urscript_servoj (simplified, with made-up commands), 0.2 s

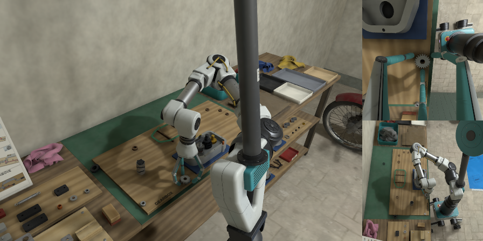R joints -56 147 79 136 -78 79 138, 318 -49 26, 0 0 -100, -79 61 0, 55, tips 0 -34 199, 30 17 199, -29 17 199. Torso joints 184. Base. Camera -138 632 872, 48 -67 -56, -80 -60 3
servoj([-0.9852, 2.5704, 1.3803, 2.3672, -1.3547, 1.3711, 2.4073])
rq_move(175)
set_thumb([0.000, -0.034, 0.199])
set_index([0.030, 0.017, 0.199])
set_middle([-0.029, 0.017, 0.199])
set_torso([0.184])
set_base([0.000, 0.000, 0.0000])

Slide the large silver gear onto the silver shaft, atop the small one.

rq_move(186)
set_thumb([0.000, -0.029, 0.199])
set_index([0.026, 0.015, 0.199])
set_middle([-0.025, 0.015, 0.199])
set_base([0.000, 0.000, 0.0001])
